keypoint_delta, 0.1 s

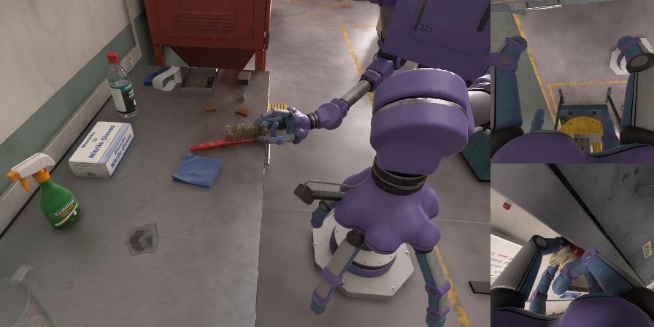R 62 680 907, -96 12 -27, 27 0 -96, 27, tips 0 -22 181, -26 0 113, -2 24 181, -53 0 179. L 199 450 263, 7 100 -5, -58 8 81, 195, tips 0 110 179, 110 0 179, 0 -110 179, -110 0 179. Camera 702, 1 67 74, 100 -1 0

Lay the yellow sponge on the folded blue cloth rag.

R499503500505502484496502515t500517493i500500500m513490497r500500500 L499500500
